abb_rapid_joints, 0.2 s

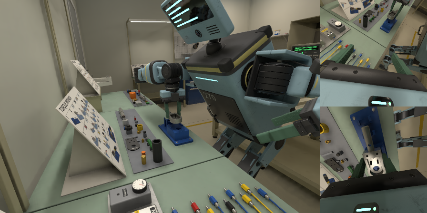R joints 121 19 -83 127 -86 96 -157, 335 -33 103, 0 0 -100, -100 9 0, 48. L joints 135 127 -88 128 140 -78 -64, 274 406 195, 34 -75 -58, -91 -41 0, 110. Torso joints 329. Base. Camera 631 651 368, -31 -91 -28, -94 34 -6
T_ROB_R: MoveAbsJ [121.3,19.1,-82.5,127.1,-86.4,96.2,-156.6], vmax, fine, tool0;
T_ROB_R: g_MoveTo 47.9;
T_ROB_L: MoveAbsJ [134.7,126.8,-88.2,127.9,140.3,-78.3,-63.9], vmax, fine, tool0;
T_ROB_L: g_MoveTo 110.0;
Set_torso [329.3];
Set_base [0.0,0.0,0.0];

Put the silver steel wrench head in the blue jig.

T_ROB_R: MoveAbsJ [121.3,17.7,-82.4,127.1,-86.3,96.4,-159.7], vmax, fine, tool0;
T_ROB_R: g_MoveTo 37.8;
T_ROB_L: MoveAbsJ [134.7,126.8,-88.2,127.9,140.3,-78.3,-64.0], vmax, fine, tool0;
